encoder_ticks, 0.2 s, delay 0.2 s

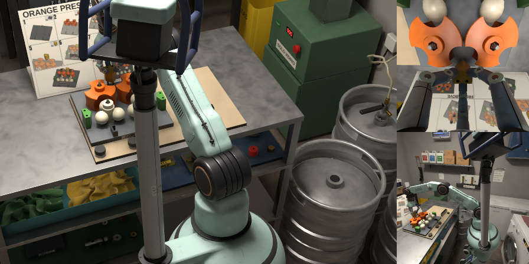R joints -9 47 50 -1 75 -51, 640 101 119, 0 0 -100, 50 87 0, 23, tips 0 -19 146, 15 9 146, -19 11 146. Torso joints 279. Base. Camera -1016 544 1444, 66 -31 -69, -39 -92 4
1946,2583,2616,2032,2904,1470,23,0,-19,146,15,9,146,-19,11,146,279,0,0,2048

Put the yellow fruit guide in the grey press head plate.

1942,2566,2660,2027,2860,1476,8,-1,-10,142,3,4,140,-4,2,138,279,0,0,2048
